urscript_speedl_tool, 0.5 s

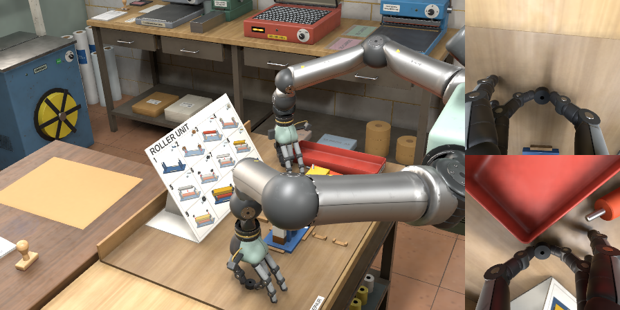R 127 938 1606, 0 100 0, 39 0 -92, 21, tips 0 -21 144, 23 79 145, 0 18 147, -23 79 145. L -7 937 1023, 0 100 0, -86 0 51, 21, tips 0 20 144, 23 -77 145, 0 -19 146, -23 -82 144. Base. Camera 1825, -3 49 87, 100 5 0

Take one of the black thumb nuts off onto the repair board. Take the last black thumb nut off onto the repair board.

speedl(in_tool([-0.001, 0.001, -0.001, 0.00, 0.00, 0.00]), a=5) # right
rq_move(210) # right
set_thumb([0.000, -0.042, 0.017]) # right
set_index([0.000, 0.000, 0.000]) # right
set_middle([0.000, 0.066, 0.034]) # right
set_ring([0.000, 0.000, 0.000]) # right
speedl(in_tool([0.000, 0.000, 0.000, 0.00, 0.00, 0.00]), a=5) # left
rq_move(210) # left
set_thumb([0.000, 0.040, 0.016]) # left
set_index([0.000, 0.000, 0.000]) # left
set_middle([0.000, -0.064, 0.030]) # left
set_ring([0.000, 0.000, 0.000]) # left
set_base([0.000, 0.000, 0.000])
